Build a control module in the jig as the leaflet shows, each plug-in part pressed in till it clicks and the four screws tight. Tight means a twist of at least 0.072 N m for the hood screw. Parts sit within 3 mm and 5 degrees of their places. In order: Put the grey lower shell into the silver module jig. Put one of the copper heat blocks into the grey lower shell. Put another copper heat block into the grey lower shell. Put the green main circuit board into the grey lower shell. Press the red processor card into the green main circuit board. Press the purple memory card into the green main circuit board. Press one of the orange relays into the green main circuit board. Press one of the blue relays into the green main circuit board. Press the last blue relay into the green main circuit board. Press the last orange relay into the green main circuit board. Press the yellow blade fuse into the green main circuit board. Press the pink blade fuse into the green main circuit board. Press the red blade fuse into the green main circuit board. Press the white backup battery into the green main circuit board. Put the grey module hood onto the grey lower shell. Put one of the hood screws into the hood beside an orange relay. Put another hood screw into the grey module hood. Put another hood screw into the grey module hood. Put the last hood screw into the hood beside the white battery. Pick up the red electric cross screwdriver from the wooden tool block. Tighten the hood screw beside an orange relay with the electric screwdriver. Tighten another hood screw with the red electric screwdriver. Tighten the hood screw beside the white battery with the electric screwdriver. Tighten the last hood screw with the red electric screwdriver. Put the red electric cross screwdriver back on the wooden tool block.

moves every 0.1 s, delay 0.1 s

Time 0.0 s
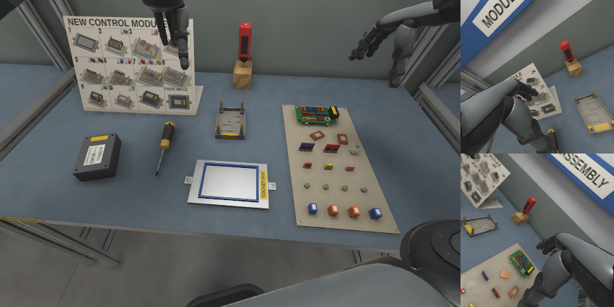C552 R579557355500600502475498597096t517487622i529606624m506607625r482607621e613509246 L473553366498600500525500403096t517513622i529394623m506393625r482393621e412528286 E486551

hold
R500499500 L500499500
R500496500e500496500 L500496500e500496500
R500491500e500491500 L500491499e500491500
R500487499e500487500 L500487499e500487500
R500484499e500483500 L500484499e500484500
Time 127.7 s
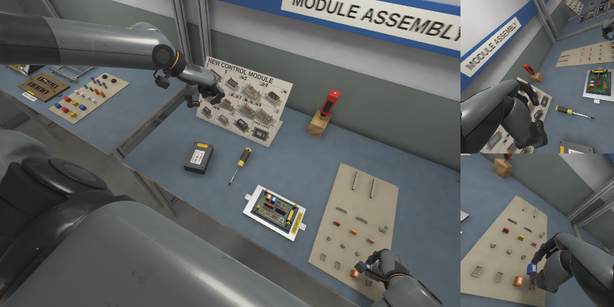C557 R603672266498600496571504570005t515531623i525561624m506545564r487542557e599590168 L482606366499600501407500463016t518476608i526431609m506456575r487460567e399527300 E529556

R461496537500501500500e487534532
R462496536501501500500e485532534
R462495537501501500500e484530536
R462496537500501500500e482527539
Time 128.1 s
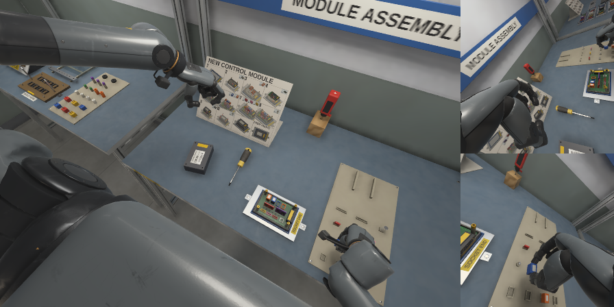C557 R586670282499600496572504569005t515531623i525561624m506545564r487542557e594605181 L482606366499600501407500463016t518476608i526431609m506456575r487460567e399527300 E529556

R461497537501501500500e480523541
R461497537501501500500t506519494r500501500e479520541
R462495536e478517542
R462495537501501500500e477513544
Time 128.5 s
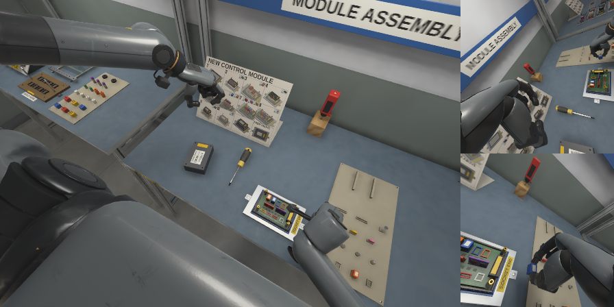C557 R569669298499600497574503568005t515531623i525561624m506545564r486542557e585616199 L482606366499600501407500463016t518476608i526431609m506456575r487460567e399527300 E529556

R464497536501502500500e477508543
R469500532
R476504526
R484511516501500500500
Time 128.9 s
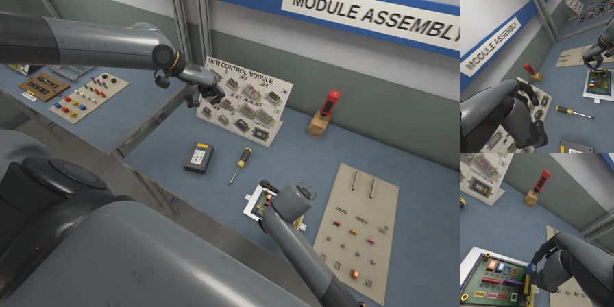C557 R553668314499600498575502566005t516531623i525561624m506545564r486543557e575620217 L482606366499600501407500463016t518476608i526431609m506456575r487460567e399527300 E529556

R493517507
R499521502
R500522500
R500519500
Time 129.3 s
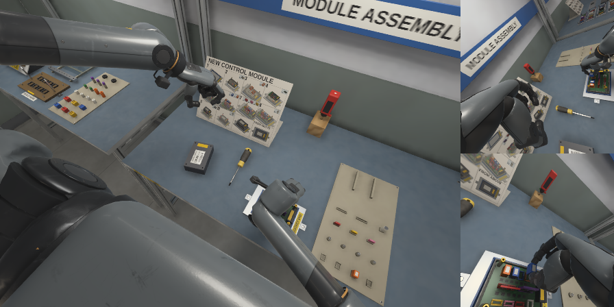C557 R549673318499600498575502566005t516531623i525561624m506545564r486543557e571620222 L482606366499600501407500463016t518476608i526431609m506456575r487460567e399527300 E529556

R500514500
R500507500
hold
hold
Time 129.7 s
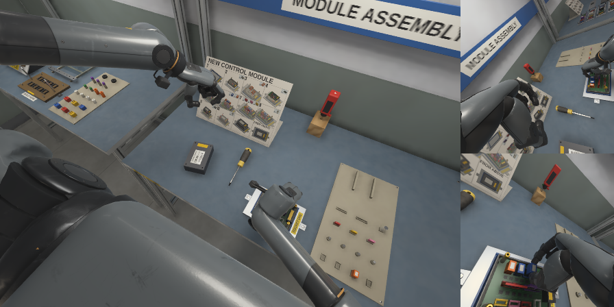C557 R548681319499600498575502566005t516531623i525561624m506545564r486543557e570620222 L482606366499600501407500463016t518476608i526431609m506456575r487460567e399527300 E529556

hold
R501505500498500500500
R501508500497500500500
R501506500
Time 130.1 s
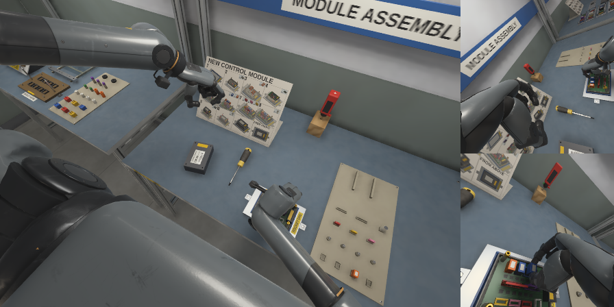C557 R549682319499600496575503566005t516531623i525561624m506545564r486543557e569620223 L482606366499600501407500463016t518476608i526431609m506456575r487460567e399527300 E529556

hold
hold
hold
hold
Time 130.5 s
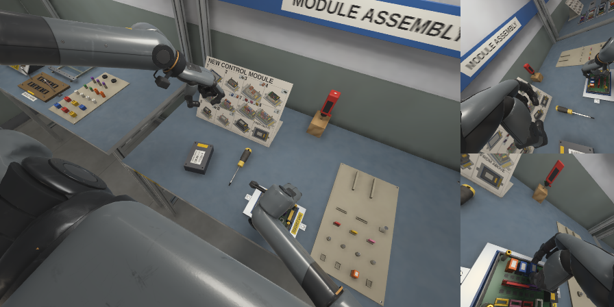C557 R549683319499600496575503566005t516531623i525561624m506545564r486543557e569620223 L482606366499600501407500463016t518476608i526431609m506456575r487460567e399527300 E529556

R500502500499499500500
R499504499
R499505499500499501500e504500501
R500507499
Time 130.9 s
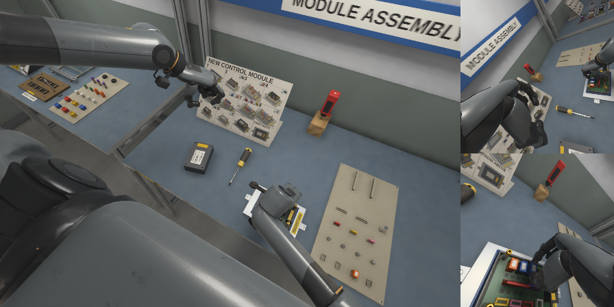C557 R549684319499600495574504567005t516531623i525561624m506545564r486543557e569620223 L482606366499600501407500463016t518476608i526431609m506456575r487460567e399527300 E529556

R500508499
R500510499
hold
hold
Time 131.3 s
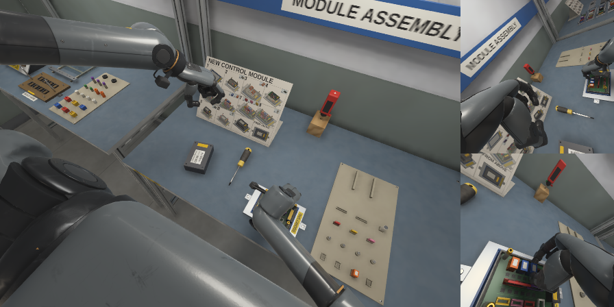C557 R549685319499600496574504567005t515531623i525560624m506545564r486543557e570620224 L482606366499600501407500463016t518476608i526431609m506456575r487460567e399527301 E529556

Rt507520494
hold
Rt506515496i499486495
R501504500t502505499i500495499
R501503501t500499500i500501500
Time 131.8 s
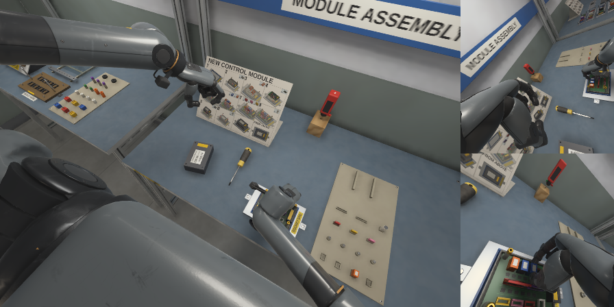C557 R549685319498600496574504567005t516531623i525560624m506545564r486543557e570620224 L482606366499600501407500463016t518476608i526431609m506456575r487460567e399527301 E529556

R501503501
hold
hold
hold
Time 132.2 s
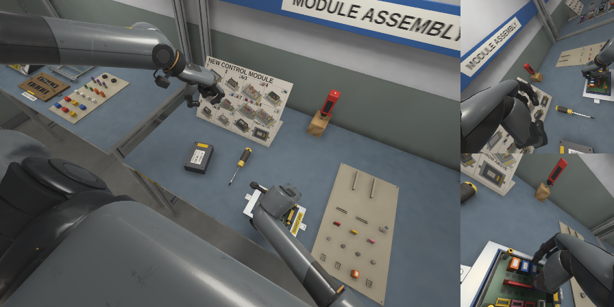C557 R549685319498600495574505567008t515528623i525561624m506545564r486543557e570620224 L482606366499600501407500463016t518476608i526431609m506456575r487460567e399527300 E529556

R501490499
R501478499t501502499
R504468497
R508465491t501500500i500501500m500499504r500499504
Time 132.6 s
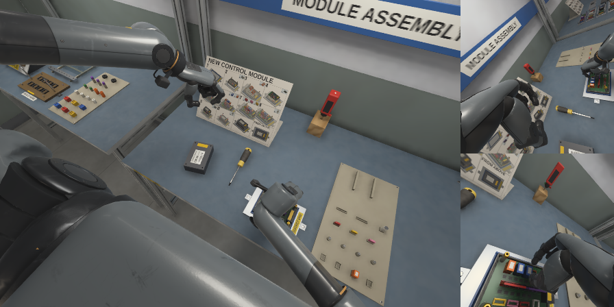C557 R549679318498600495574505567006t516530623i525561624m506545564r486543557e571620223 L482606366499600501407500463016t518476608i526431609m506456575r487460567e399527300 E529556

R519476479m500499507r500498506e517498478
R530491469500499500500t501495501i501505501m500498507r500497507e524495467
R536499462t501495501i501506501m500500506r500498506e525493458
R538502459499499500500m500501505e523490455
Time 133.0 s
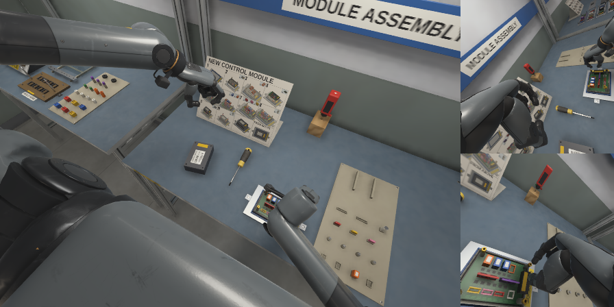C557 R559670308498600496573504568009t517528623i525564625m506543571r487540563e578619213 L482606366500600501407500463016t518476608i526431609m506456575r487460567e399527300 E529556

R537504460499499500500e522486456
R536505461r500500501e521482457
R535505462500499500500m500500501
R536505462500498500500
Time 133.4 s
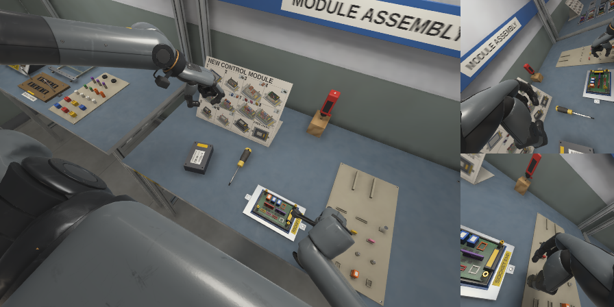C557 R576672291498600495572505569015t517525624i525568625m506544575r487540566e588613194 L482606366499600501407500463016t518476608i526431609m506456575r487460567e399527300 E529556

R536504461
R537504460e517468464
R537504460499499500500
R536504462
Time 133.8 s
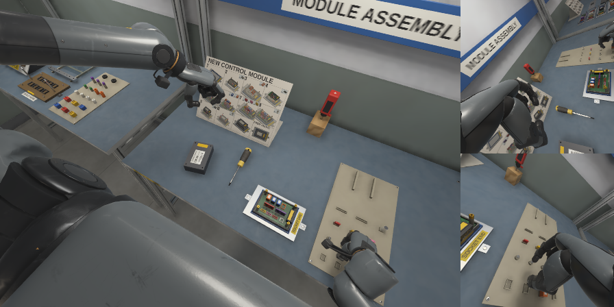C557 R590674276498600495571505570015t517525624i525568625m506544575r487540566e596601177 L482606366500600501407500463016t518476608i526431609m506456575r487460567e399527300 E529556

R530507469500499500500
R522511477
R513516486
R507520493
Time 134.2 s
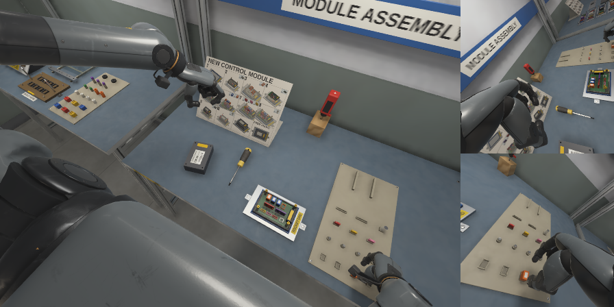C557 R604678262498600495570505571015t517525624i525568625m506544575r487540566e599589167 L482606366499600501407500463016t518476608i526431609m506456575r487460567e399527300 E529556

R503518497
R501514499e499505504
R500508500e501503503
Re500501501
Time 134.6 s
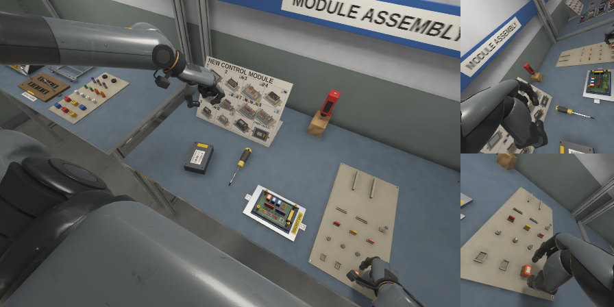C557 R605685261498600495570505571015t517525624i525568625m506544575r487540566e598592167 L482606366499600501407500463016t518476608i526431609m506456575r487460567e399527300 E529556

hold
hold
R498505501
R497510501
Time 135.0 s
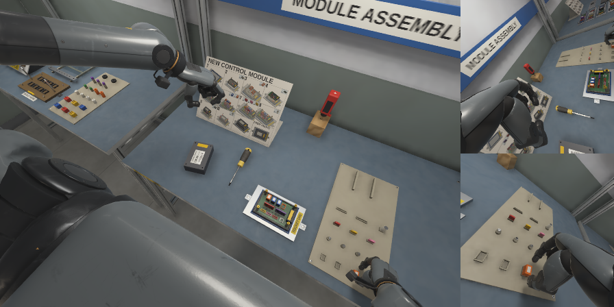C557 R605685261498600495570505571015t517525624i525568625m506544575r487540566e598592167 L482606366499600501407500463016t518476608i526431609m506456575r487460567e399527300 E529556

R498511501
R500510500
R500506500
hold
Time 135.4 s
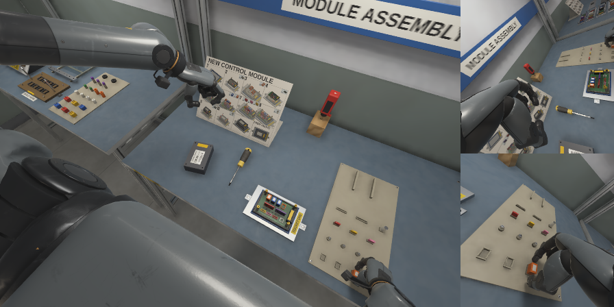C557 R604690261498600494570505571015t517525624i525568625m506544575r487540566e596595168 L482606366499600501407500463016t518476608i526431609m506456575r487460567e399527300 E529556

hold
Rt500503500i500496500
Rt500506500i500494500
Ri500494500
Rt500505500i500493500
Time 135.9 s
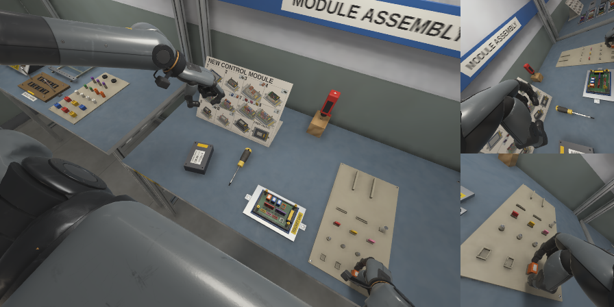C557 R604690261498600495570505571009t517528624i525564625m506544575r487540566e596595169 L482606366499600501407500463016t518476608i526431609m506456575r487460567e399527300 E529556

Rt500500499i500498500
Rt500508498i499491497m500500499
Rt502515495i499484493m500500497r500500497
Rt502521493i498479491
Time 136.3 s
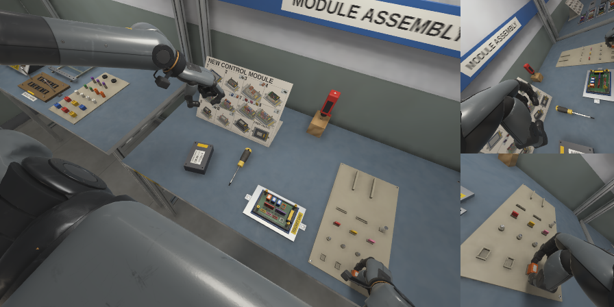C557 R604690261498600495570505571007t517530623i525562626m506544575r487540566e596595169 L482606366499600501407500463016t518476608i526431609m506456575r487460567e399527300 E529556

Rm500500497r500500497
Rm500500497r500500497
Rt504519494m500500497r500500497
Rt505519494m500500497r500500497
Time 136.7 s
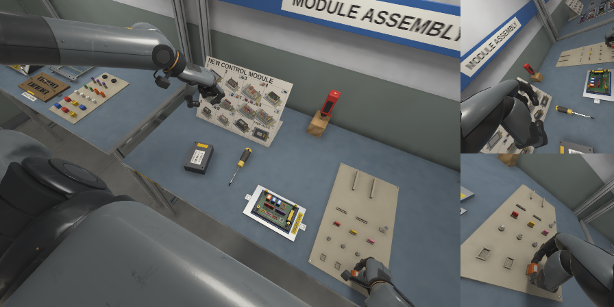C557 R604690261498600495570505571004t515532623i525561625m506544571r487540563e595595168 L482606366499600501407500463016t518476608i526431609m506456575r487460567e399527300 E529556

hold
Rm500500497r500501497
hold
R500498500
R499490500m500500497r500501499
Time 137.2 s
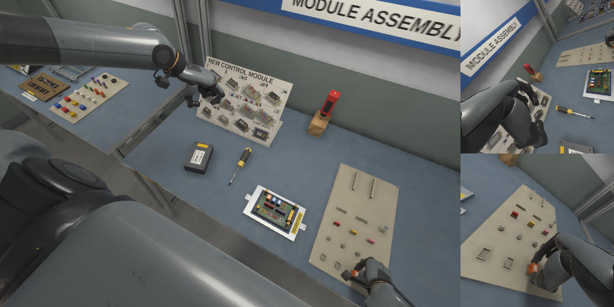C557 R604690261498600495570505571004t515532623i525561625m506544567r487541558e595595169 L482606366499600501407500463016t518476608i526431609m506456575r487460567e399527300 E529556

R499479500
R497469502
R493465507m500501499r500501499
R483472519500501500500e505502507
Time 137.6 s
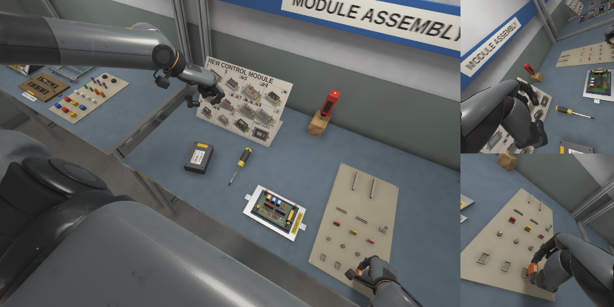C557 R604681261498600495570505571004t515532623i525561625m506544564r487542557e597591167 L482606366499600501407500463016t518476608i526431609m506456575r487460567e399527300 E529556

R473483530e498520519
R467491536500501500500e492531526
R465494538e488533531
R465495538501501499500t506520493i498480491e486532534
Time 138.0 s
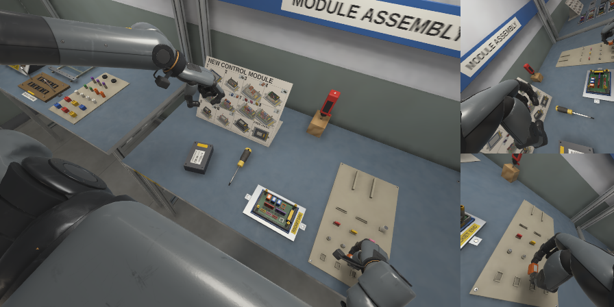C557 R593673273498600495571505570005t515532623i525561625m506545563r486542556e597597173 L482606366499600501407500463016t518476608i526431609m506456575r487460567e399527300 E529556

R464496538501502499500e484530537
R464496537e483527539
R465495537500501500500e482523539
R465494537500501500500e480520541
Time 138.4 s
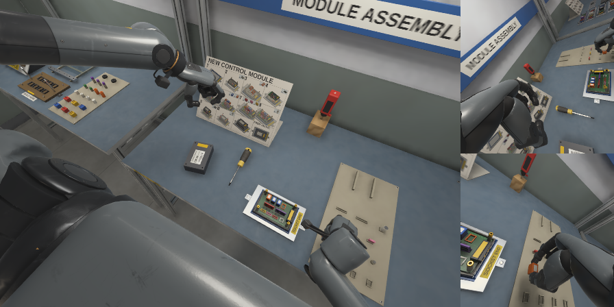C557 R577671289499600496573504569005t516532623i525561625m506545563r486542556e590611189 L482606366499600501407500463016t518476608i526431609m506456575r487460567e399527300 E529556

R465493537501501500500e480516541
R466494537501501500500e479513542
R468497536501501500500e479509541
R473501530500501500500e481505535
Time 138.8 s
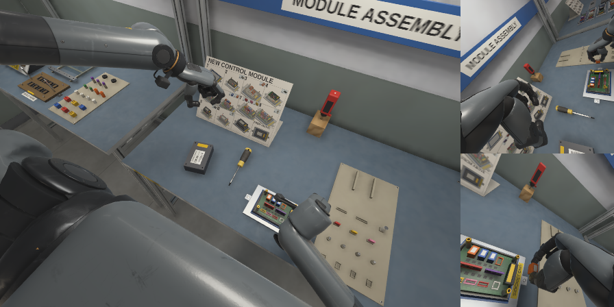C557 R562668305499600496574503568005t516532623i525561625m506545563r486542556e581618207 L482606366499600501407500463016t518476608i526431609m506456575r487460567e399527300 E529556

R480506523500501500500e485503526
R488512514e490502515
R494517506e495501507
R498520501
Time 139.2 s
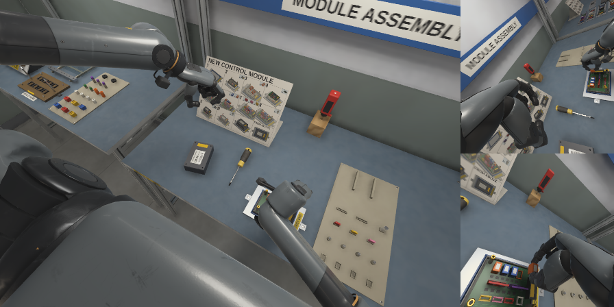C557 R553670315499600496575503567005t516532623i525561625m506545563r486542556e574620219 L482606366499600501407500463016t518476608i526431609m506456575r487460567e399527300 E529556

R500520499
R500518499
R500514500
R500507500
